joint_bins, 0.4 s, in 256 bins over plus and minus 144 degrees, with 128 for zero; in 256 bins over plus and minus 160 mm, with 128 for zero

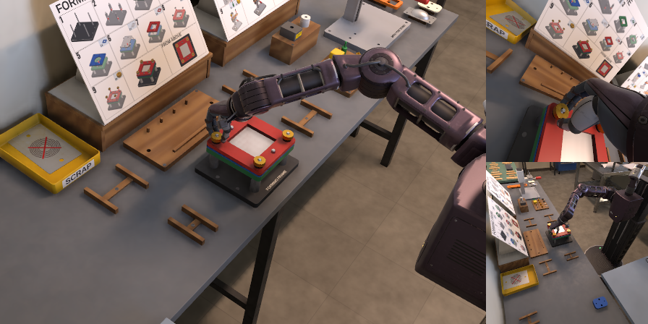R joints 104 9 -119 65 75 -64 83, 656 -38 115, 0 -1 -100, 94 -33 0, 20, tips 9 22 104, 20 56 105, 5 53 104, -8 34 48, -18 34 43. Torso joints 568. Base. Camera 83 892 1080, 34 -64 -69, -82 -56 11

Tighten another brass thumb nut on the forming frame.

127 125 128 123 129 122 134 10 130 143 120 127 119 125 127 122 125 127 129 127 128 128 128 128 128 128 128
